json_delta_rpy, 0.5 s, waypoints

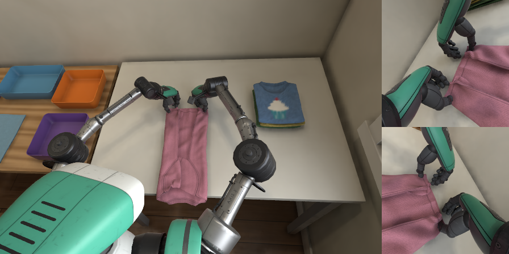R 721 -204 797, -8 -6 -100, 77 63 -9, 29, tips 15 25 124, 21 69 125, 4 69 125, -12 69 121, -28 70 109. L 717 -74 797, -7 5 -100, -83 55 9, 28, tips 15 -25 124, 21 -68 126, 4 -68 125, -13 -68 122, -28 -71 109. Base. Camera 72 -277 1642, 54 11 -84, 7 -99 -9

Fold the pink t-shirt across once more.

{"right": {"position": {"x": -3.7, "y": -4.3, "z": -2.0}, "rotation": {"roll": -0.3, "pitch": 0.4, "yaw": 0.1}, "grip": 0.12, "thumb": {"thumb_x": -0.1, "thumb_y": 7.3, "thumb_z": 0.0}, "index": {"index_x": 0.0, "index_y": -9.6, "index_z": 0.0}, "middle": {"middle_x": 0.0, "middle_y": -10.0, "middle_z": 0.0}, "ring": {"ring_x": 0.0, "ring_y": -8.2, "ring_z": 0.0}, "little": {"little_x": -0.1, "little_y": -10.3, "little_z": 0.0}}, "left": {"position": {"x": -4.1, "y": 1.7, "z": -4.0}, "rotation": {"roll": 0.4, "pitch": 0.4, "yaw": -0.1}, "grip": 0.09, "thumb": {"thumb_x": 0.1, "thumb_y": -8.8, "thumb_z": 0.0}, "index": {"index_x": 0.0, "index_y": 13.5, "index_z": 0.0}, "middle": {"middle_x": 0.0, "middle_y": 10.2, "middle_z": 0.1}, "ring": {"ring_x": 0.0, "ring_y": 12.3, "ring_z": 0.1}, "little": {"little_x": -0.1, "little_y": 10.3, "little_z": 0.0}}, "base": {"forward": -0.5, "left": 0.0, "turn_left": -0.1}}
